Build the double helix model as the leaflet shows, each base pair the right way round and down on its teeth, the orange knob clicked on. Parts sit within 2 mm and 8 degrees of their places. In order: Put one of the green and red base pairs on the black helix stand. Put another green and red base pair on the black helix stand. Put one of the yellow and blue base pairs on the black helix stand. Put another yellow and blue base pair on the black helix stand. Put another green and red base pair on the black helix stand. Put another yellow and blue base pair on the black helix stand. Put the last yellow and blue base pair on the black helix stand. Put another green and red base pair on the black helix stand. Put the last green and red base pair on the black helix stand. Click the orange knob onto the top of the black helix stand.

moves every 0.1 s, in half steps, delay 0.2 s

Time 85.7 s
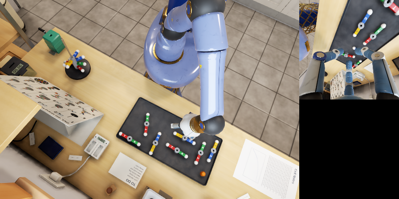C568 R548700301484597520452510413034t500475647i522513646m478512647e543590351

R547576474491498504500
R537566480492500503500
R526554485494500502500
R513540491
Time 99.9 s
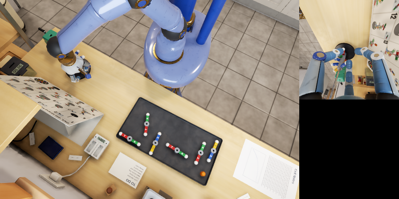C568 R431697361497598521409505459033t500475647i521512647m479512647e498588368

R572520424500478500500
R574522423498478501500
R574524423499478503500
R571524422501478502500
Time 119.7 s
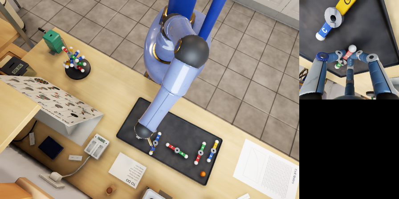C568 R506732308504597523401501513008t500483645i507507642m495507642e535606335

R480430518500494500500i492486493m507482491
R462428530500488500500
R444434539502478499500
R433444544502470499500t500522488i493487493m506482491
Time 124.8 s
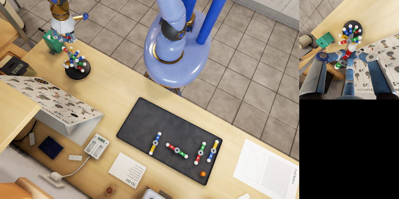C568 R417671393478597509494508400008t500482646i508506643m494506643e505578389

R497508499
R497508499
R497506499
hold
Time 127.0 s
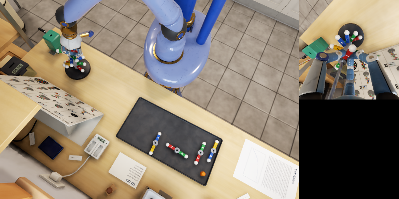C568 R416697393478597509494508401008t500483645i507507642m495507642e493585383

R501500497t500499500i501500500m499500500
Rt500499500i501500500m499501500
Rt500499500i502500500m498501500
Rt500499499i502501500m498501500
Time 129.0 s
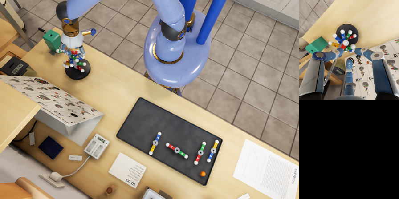C568 R425686386479597509490508401034t500475646i522513646m479513646e505579384

R564496429499534498500
R560506434497538499500
R559514437498538501500
R558516438500538500500
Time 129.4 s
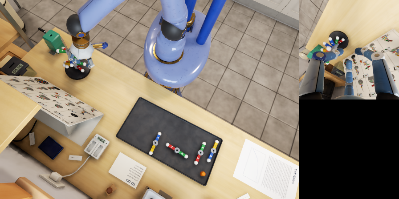C568 R438685371481597514467507406034t500475646i522513647m478513646e514577382

R556516437499538498500
R554518436497536499500
R554520440497536499500
R554522440498538501500
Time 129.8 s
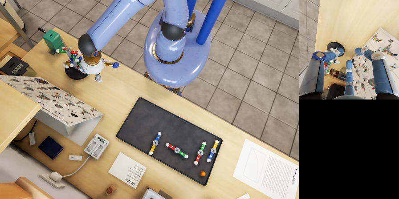C568 R450688357484597518442506418034t500475646i522513647m478513646e518578376

R553524439500538500500e521516452
R553526439500538500500e519518449
R552528437498536501500e520518454
R555528438497536499500e519520456
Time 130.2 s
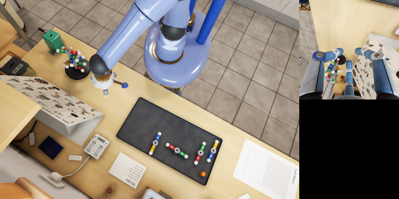C568 R462694344489597522422505438034t500475646i522513647m478513646e522581366

R554526440497536499500
R553524439498538501500
R553524439498536501500
R554524440498536501500
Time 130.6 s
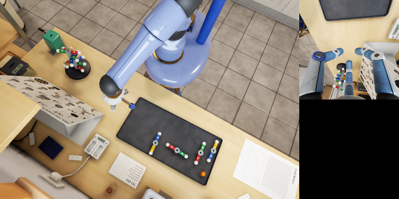C568 R474699331494597523408504462034t500475646i522513647m478513646e527586356

R553524442500538500500
R553526442500538500500
R555526438498536501500
R555524438498536501500
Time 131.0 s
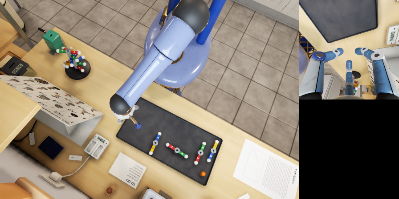C568 R485705318500597524401503489034t500475646i522513647m478513646e532593347

R553524439498536501500
R551526440498536501500
R551526440498538501500
R553528439498536501500
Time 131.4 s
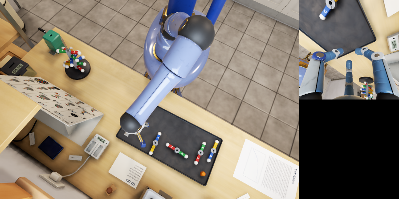C568 R497710305505597524401502515034t500475646i522513647m478513646e537600340

R555532438499532498500
R555538438499528498500
R547540448498518501500
R537540461498510501500
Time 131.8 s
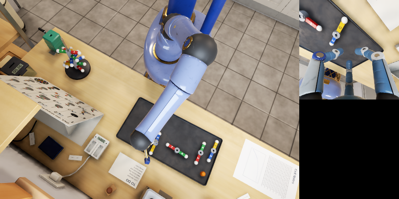C568 R509717291511597522408501539034t500475646i522513647m478513646e541609333

R521532477
R508524490
R502514499
R500504500
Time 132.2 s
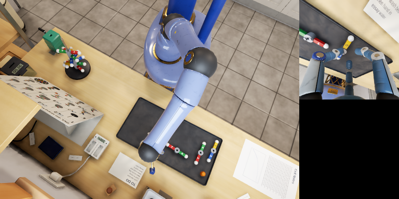C568 R514724286511597521410501543034t500475646i522513647m478513646e543616329

hold
hold
hold
R503508501
R506516501
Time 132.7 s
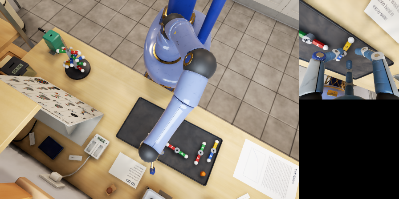C568 R514725286511597521410501543034t500475646i522513647m478513646e542616329

R504526499
R503534501
R500530500
R501520502t500502500i498499500m501499500
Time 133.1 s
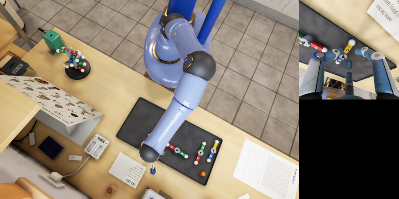C568 R515730286511597521410501543034t500475646i522513647m478513646e543619327

R501508502t500504500i496497500m503498500
R500502500t500504500
Rt500504500i496497500m503498500
Rt500508500i495497500m507496500
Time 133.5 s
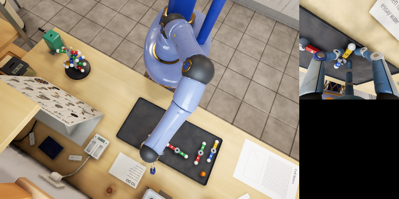C568 R515733286511597521410501543028t500478646i519511647m481511646e542621327

R500500500t500504500m508495500
Rt500499500i495497500m504498500
Ri495496500m504497500
Rt500505498i495497497m504497498
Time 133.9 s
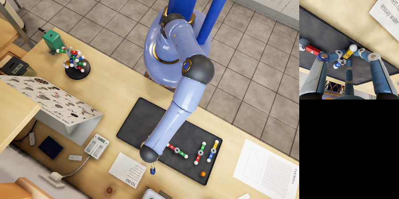C568 R515733286511597521410501543019t500481647i515509647m487508647e542621327

Rt500515494i487492491m513491492
Rt500521490i480488485m520488485
Rt500520490i483487487m519487486
Rt500521489i488488491m514487489
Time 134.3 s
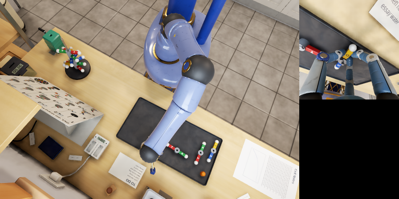C568 R515733286511597521410501543008t500483646i506507643m494507644e542621327

Ri488487491m514486489
hold
R500494500t500522488i487486490m514485488
R500484500i487486489m515484487
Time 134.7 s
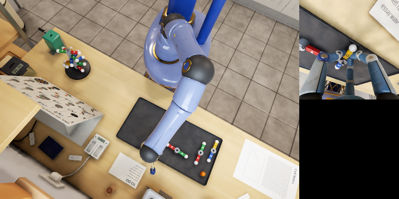C568 R515733286511597521410501543008t500483646i506507643m494507644e542621327

R499468503t500523487e508484509
R494450506i487485489m515483486
R485438517500502500500
R468430531
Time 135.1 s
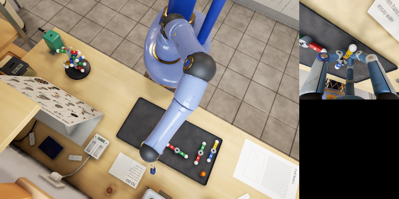C568 R515727286511597521410501543007t500483646i506507643m495507644e543617329

R450432547502504499500i488485490m514483487
R437440561502508499500
R428448569501510497500
R426456573499512498500
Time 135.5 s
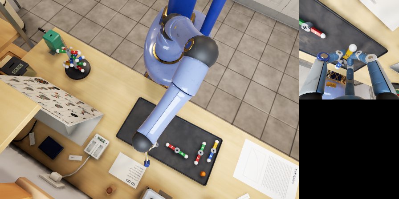C568 R505713295512597520411502546007t500483646i506507643m494507644e540605336

R426460573500512500500
R427460574502512499500t500524486i489485490m513482487
R424460574502512499500
R423462572500512500500i490485490m512482487
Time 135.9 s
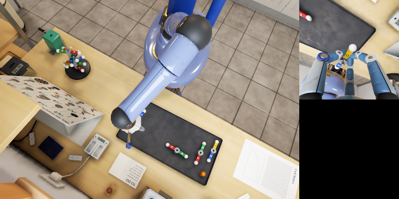C568 R490704311515597517416503554007t500483646i506507643m494507644e532596344

R425464571500512500500e469482523
R425464571500512500500i491485491m512482488
R426464573500512500500
R427462574500512500500
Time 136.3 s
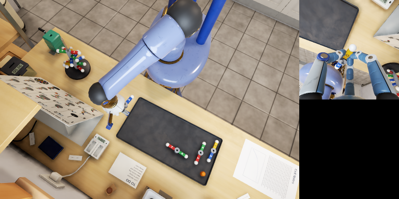C568 R474696326517597515421505561007t500483646i506506643m494507644e525591350

R427458572502512499500
R426456570502512499500i492485492m511481488
R425458571500512500500
R423460572500512500500
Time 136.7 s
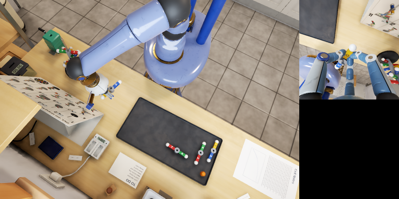C568 R458687342519597513427505568007t500483646i506506643m494507644e516589355

R424460569499512498500
R424460569499512498500t500525485i493485493m510481489
R426460573498512501500
R430460575498512501500
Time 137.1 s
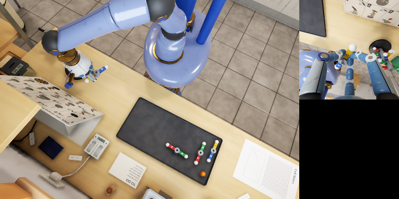C568 R442678357521597510433507574007t500483646i506506644m494507644e506590359

R430460572500510500500
R431460569500510500500i494485493m509481489
R429460570500512500500
R427462572500512500500
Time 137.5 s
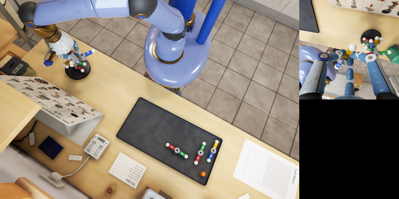C568 R427670372522597507440508579007t500483646i507506644m495507644e494593365

R428464569498510501500
R431466567498508501500t500526484i495485494m508480489
R443474559
R454486547
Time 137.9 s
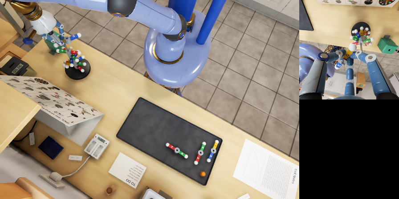C568 R412661387523597505446508584007t500483646i507506644m495506644e479599373

R468496531
R480506518
R490508507
hold
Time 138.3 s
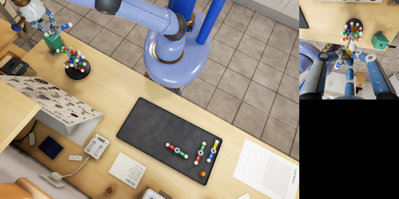C568 R404660395523597505446509584007t500483646i507506644m494507644e471605379

hold
hold
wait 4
R501506497
R502514492501500502500
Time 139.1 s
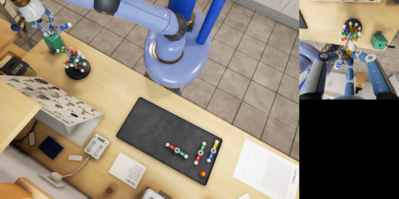C568 R404661395522597505446508584007t500483646i507506644m494507644e471605379

R502518489502500503500m507480490
R502520489
R500522493
R498522497e498510487
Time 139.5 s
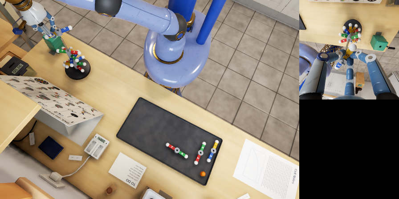C568 R404664393521598506446507584007t500483646i507506644m494506644e472605377

R499520498
R499516498
R499514498
R499512498
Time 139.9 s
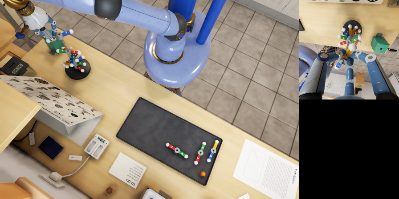C568 R404669392521598506446507584007t500483646i507506644m494506644e472606375

R499510498
R499508498
R500508500
R503508501
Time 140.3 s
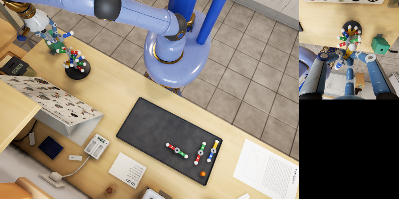C568 R404671392521598506446507584007t500483646i507506644m494507644e471607374

R504508502
R502510503t500522488i482487485m518486485
R501506502
hold
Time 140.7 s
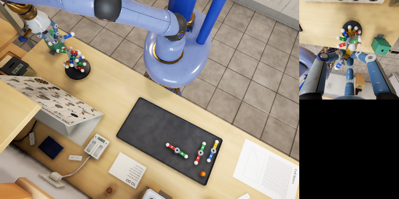C568 R404673393521598506446507584007t500483646i506507644m495507644e472607374

hold
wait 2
R500508500i484486486
R500520500
R500534500
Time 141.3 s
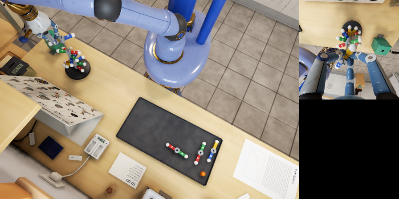C568 R404673393521598506446507584007t500483646i506507643m495507644e472607374

R500546500
R500556500
R501556502
R500544500
